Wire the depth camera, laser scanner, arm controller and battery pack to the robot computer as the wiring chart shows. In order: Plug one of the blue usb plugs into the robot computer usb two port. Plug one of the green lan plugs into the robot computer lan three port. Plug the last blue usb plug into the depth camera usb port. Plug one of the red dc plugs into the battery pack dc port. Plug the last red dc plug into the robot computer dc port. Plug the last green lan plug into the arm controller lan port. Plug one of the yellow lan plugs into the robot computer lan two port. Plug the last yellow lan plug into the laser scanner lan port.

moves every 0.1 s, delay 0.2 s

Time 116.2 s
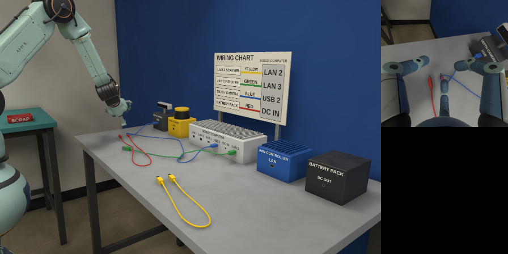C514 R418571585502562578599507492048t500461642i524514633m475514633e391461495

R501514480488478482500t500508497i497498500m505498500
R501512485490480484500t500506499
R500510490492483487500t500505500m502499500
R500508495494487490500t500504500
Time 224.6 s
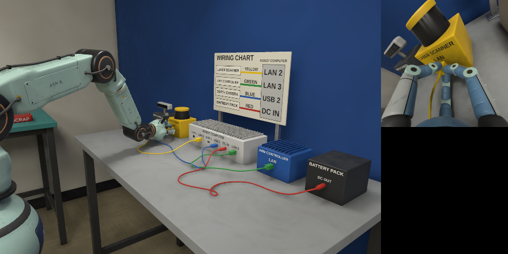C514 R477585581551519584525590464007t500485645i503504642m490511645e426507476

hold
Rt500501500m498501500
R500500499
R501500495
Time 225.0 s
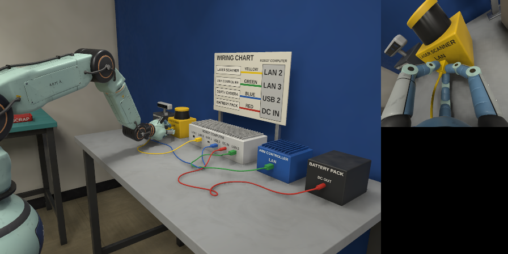C514 R476585581551520584525590464014t500482645i507506642m487511645e426506476

R502500489m499502500
R503498482
R502495476
R496487474t500499500i504502501m499500500
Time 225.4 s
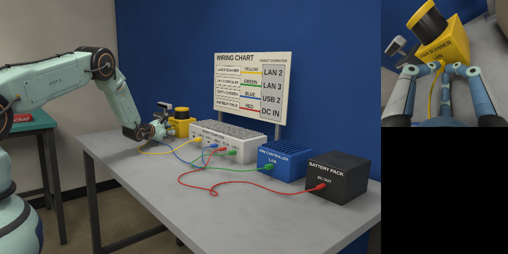C514 R476585578551520584525590463014t500483645i507506642m486511645e426505475

R490478473t500497501i508503503m498499501
R483469474t500497501i509504503m497498501
R478465476t500497501i507503503
R474465477m498499501
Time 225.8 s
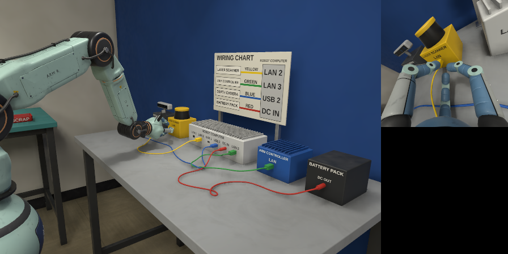C514 R474578566551520584525590464020t500481646i512508644m484512646e427494471

R473468479i503501501
R475474482
R480481487
R489490493
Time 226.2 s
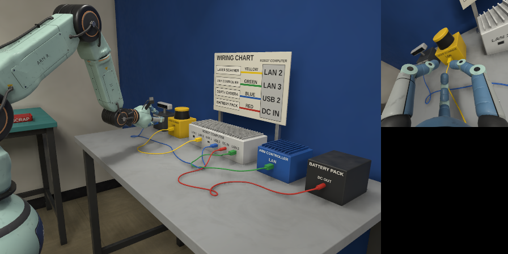C514 R463564556551520584525590464026t500479646i518510646m482511647e421477464

hold
hold
hold
hold
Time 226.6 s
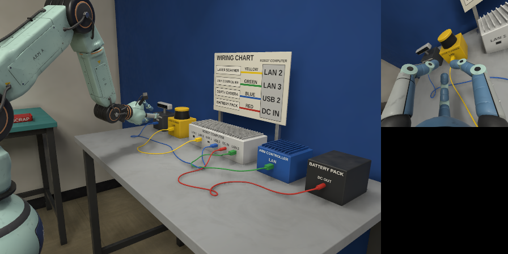C514 R459560553551520584525590464026t500479646i518511646m482511647e418471460

hold
hold
hold
hold
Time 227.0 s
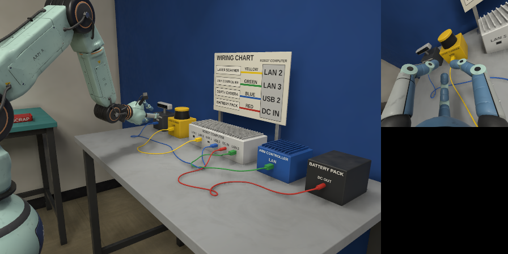C514 R459560553551520584525590464026t500479646i518511646m482511647e418471461

hold
hold
hold
hold
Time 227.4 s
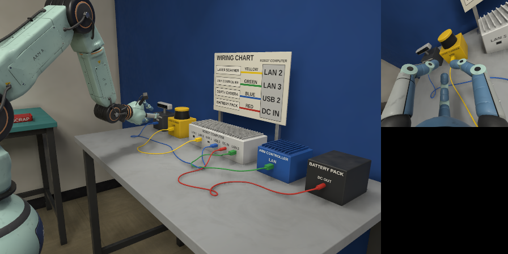C514 R459560553551520584525590464026t500479646i518511646m482511647e418471461

done
